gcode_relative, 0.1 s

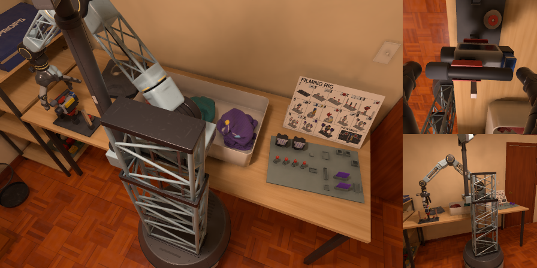R 138 718 237, -2 0 -100, 100 -6 -2, 141, tips 0 -83 176, 30 123 158, 0 81 178, -30 124 157. Base. Camera -507 -310 1181, 57 22 -79, 36 -93 0

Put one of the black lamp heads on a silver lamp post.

G91 G1 X0.4 Y-0.1 Z4.8 A0.0 B0.0 C0.0 S139.9
M100 (index) 0.0 0.7 -1.0
